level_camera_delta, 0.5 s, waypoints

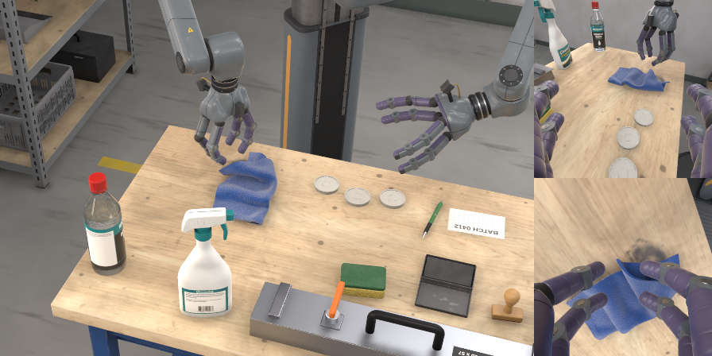R -70 1263 1592, 0 100 0, 72 0 69, 41, tips 22 -30 176, 22 30 176, -22 30 176, -22 -30 176. L 304 1154 1511, -93 36 -10, -11 0 99, 151, tips 22 88 176, 22 -88 176, -22 -88 176, -22 88 176. Camera 2252, 1 65 76, 100 -2 0

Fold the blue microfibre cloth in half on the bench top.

R465512511500444501499t500500499i500500500m500500500r500500500 L500500500t500500500i500501500m500500500r500499500
